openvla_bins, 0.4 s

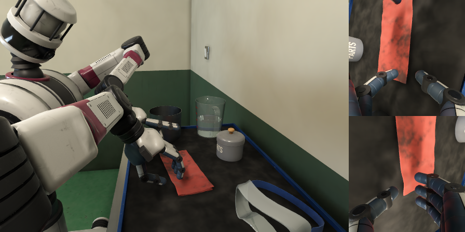R -15 151 561, 52 73 44, 80 -60 5, 27, tips 0 -23 145, 23 21 147, 0 21 146, -23 21 147. L -68 102 701, 60 80 6, -80 60 -6, 28, tips 0 23 145, 23 -99 132, 0 -22 146, -23 -103 129. Camera 1341, -1 -94 -34

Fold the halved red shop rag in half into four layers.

127 107 117 128 131 130 75 128 122 128 128 134 128 128 135 128 128 135 128 109 93 138 132 134 134 124 128 142 128 128 127 127 128 114 128 128 128 128
